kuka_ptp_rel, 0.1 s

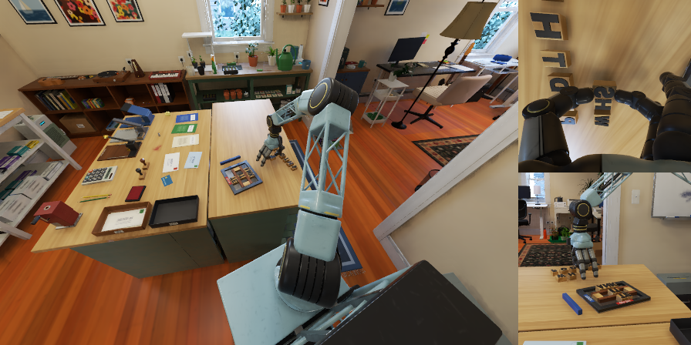R joints 44 55 31 85 -33 50 -95, 759 -317 44, 0 0 -100, -5 100 0, 32, tips 0 -29 158, 30 100 173, 0 26 160, -30 100 174. Torso joints 556. Camera 11 167 846, 60 -31 -74, -45 -89 0

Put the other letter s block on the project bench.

PTP_REL {A1 -0.10, A2 0.38, A3 -0.18, A4 -0.09, A5 -0.14, A6 -0.30, A7 0.05}
GRIP(17.1)
